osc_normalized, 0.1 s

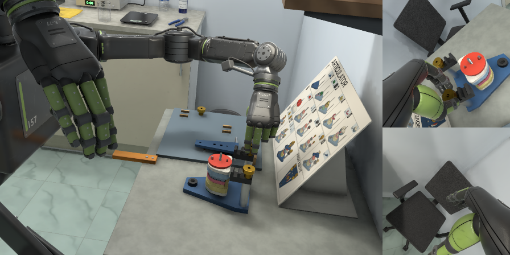R 357 -308 379, 0 0 -100, 86 -51 0, 96, tips 15 -12 123, 21 106 124, 4 106 125, -13 107 122, -28 104 102. L 575 137 123, 0 -1 -100, -4 100 -1, 17, tips 22 -30 124, 22 -63 125, 6 -62 124, -10 -43 56, -22 -42 51. Base. Camera 583 -726 645, -16 85 -49, 97 22 7

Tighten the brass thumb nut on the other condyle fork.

[0.000, 0.000, 0.000, 0.000, 0.000, 0.000, -1.00, 0.000, 0.000, 0.000, 0.000, 0.000, 0.000, 0.000, 0.000, 0.000, 0.000, 0.000, 0.000, 0.000, 0.000, 0.000, 0.000, 0.000, 0.000, 0.000, 0.001, 0.131, 0.94, 0.017, 0.025, 0.019, 0.002, -0.016, 0.010, 0.000, -0.007, 0.006, 0.000, 0.000, 0.000, 0.000, 0.000, 0.000, 0.000, 0.000, 0.000]
